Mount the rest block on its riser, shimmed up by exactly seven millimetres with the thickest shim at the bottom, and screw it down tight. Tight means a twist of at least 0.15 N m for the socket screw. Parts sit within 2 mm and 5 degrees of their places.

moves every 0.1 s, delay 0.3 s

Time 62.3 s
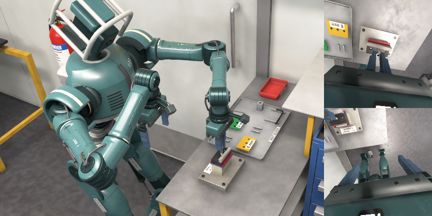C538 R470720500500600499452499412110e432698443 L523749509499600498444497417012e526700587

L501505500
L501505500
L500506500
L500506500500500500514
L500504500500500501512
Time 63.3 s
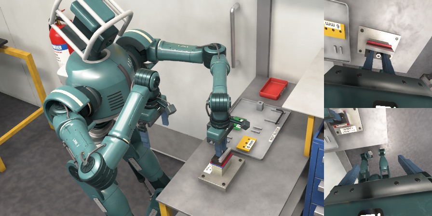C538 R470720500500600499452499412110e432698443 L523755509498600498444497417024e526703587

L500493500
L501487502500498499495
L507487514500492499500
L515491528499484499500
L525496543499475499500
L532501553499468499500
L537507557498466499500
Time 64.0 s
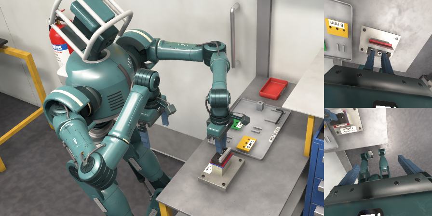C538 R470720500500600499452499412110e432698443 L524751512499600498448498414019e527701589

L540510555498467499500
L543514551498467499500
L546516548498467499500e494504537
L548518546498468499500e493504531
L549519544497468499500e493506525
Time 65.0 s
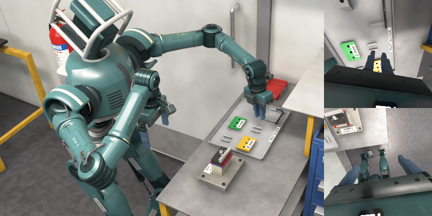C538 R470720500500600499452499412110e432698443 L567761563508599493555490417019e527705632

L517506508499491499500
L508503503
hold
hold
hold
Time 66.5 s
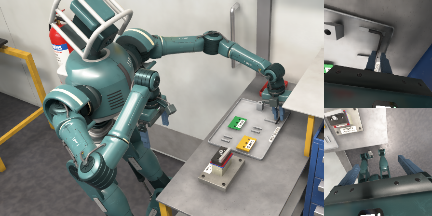C538 R470720500500600499452499412110e432698443 L589777576512599492583486447015e527711629

L500499500500500500485
hold
hold
hold
hold
hold
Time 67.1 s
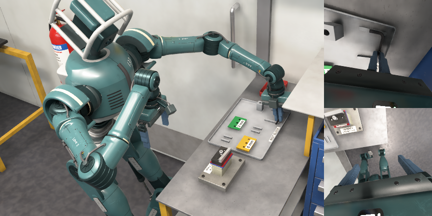C538 R470720500500600499452499412110e432698443 L588778576512599492583486447007e527712629

R505500503502500499460e499495500 L500494500
R513501507504500498460e499490500 L499487500500502500500
R525502513507501496460e501485502 L494483498499510500500
R536502519510502494460e504484504 L488482496497519501500e498491512
R545502525513502492460e512494508 L480482493496530501500
R550502528514501491460 L474483492495540501500
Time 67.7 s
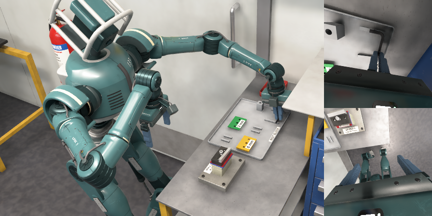C538 R472720501501600502452502412102e432696443 L588775576512599492583486446006e527711630

R551503528515501491460 L471484491494544501500
R552503528515502490461 L470484490493546501500
R552503528515502490500 L472484488491545499500
R552503528515502491500 L474483488490545497500
R551502528515502491500 L477483487488544495500
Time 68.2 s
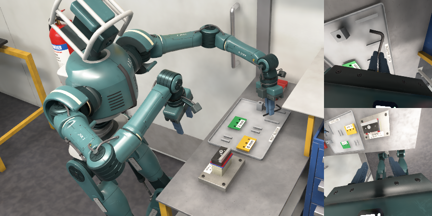C538 R496721514515596524452528417057e439695448 L578765572502598480538481410006e525708638

R550500528515502491500 L479483485486544494500
R547500525514502491500 L480482484485543494500
R542501522512501492500 L481481484484542493500
R531501515509501494500 L482480483483542492500
R519500510506501496500 L483481482482542490500
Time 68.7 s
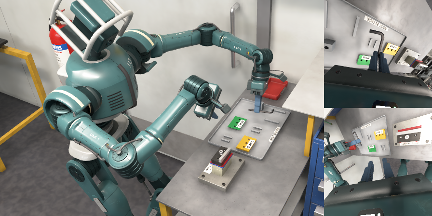C538 R524722528531582547456557430027e451704457 L564756564485593466458462418006e523708642

R508500504 L484481482480541489500
L485481482479540489500
L488481481478538488500e505502487
R500500500 L490482481478536488500e505501485
L492484483479531490500
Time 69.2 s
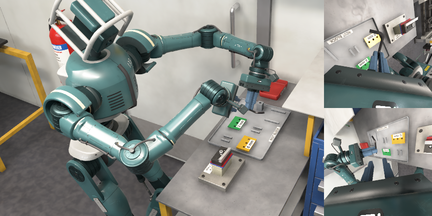C538 R539723534539572558461570439027e457709464 L553745554467583455410457487006e524710639

L493488486483525492500
L495492490488517494500
L497495494493510496500
L498498497497505498500
hold
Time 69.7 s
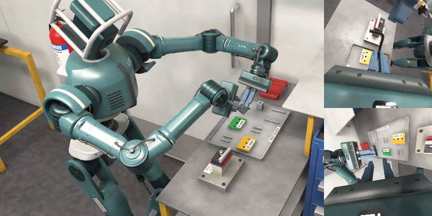C538 R539723534539572558461570440027e456708464 L546736546452572450418483555006e526712631

hold
hold
R502503503
R504507507501501500500
R506511511
R507514512
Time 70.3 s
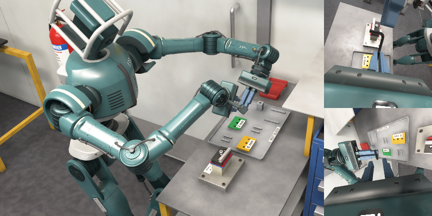C538 R539723534539572558461570440027e456708464 L545734544449570450424490564006e527712630

R507514512
R507513511
R506510509
R504508507
R502504504
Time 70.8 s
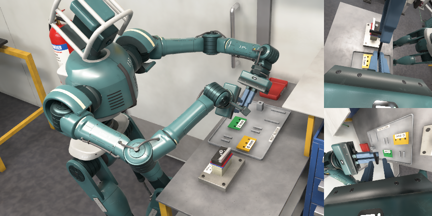C538 R542728539540571558461570441027e459711468 L545734544449571450424490564006e527712630

R501502501
hold
R500500500500500500474
hold
hold
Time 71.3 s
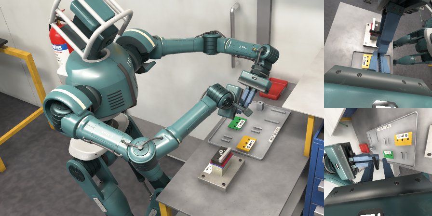C538 R544732543540571558461570440027e461712471 L545734544449571450424490564006e527712630

hold
hold
hold
hold
hold
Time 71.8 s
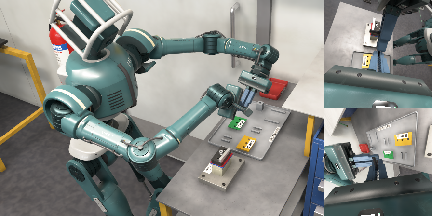C538 R544732543540571558461570440006e461713471 L545734544449571450424490564006e527712630

L500500500499500500518
hold
L500500500500500500500
hold
hold
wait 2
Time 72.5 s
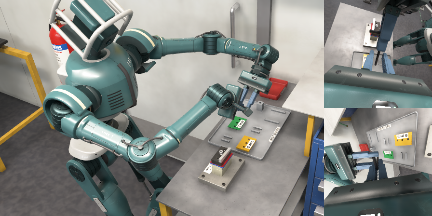C538 R544732543540571558461570440006e461712471 L545734544449570450424490564024e527712630

hold
R498500497498500501500 L502498502
R495501492495500503500 L504494504
R490502483490499506500 L508489508
R483503473484497509500 L511484512
R478503465479497512500 L512483513
R475504460475497514500 L510487511
R473504457474496515500 L506492506
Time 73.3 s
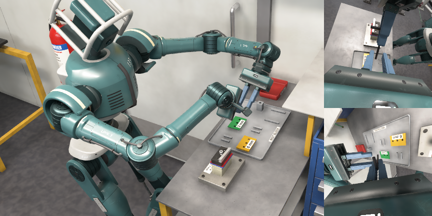C538 R542733540537575554459566437006e460709470 L546733545449570450424490564024e527711630

R472503457474496515500 L502497502
R476504463478497514500 L500499500
R482507473484498510500
R489509485490498506500
R495510493
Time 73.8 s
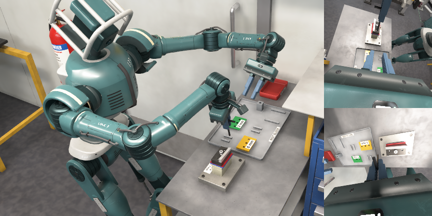C538 R528735518510598515452518414006e460696468 L551726550449570450424490564024e527708629

R498508498
hold
hold
hold
R500501501
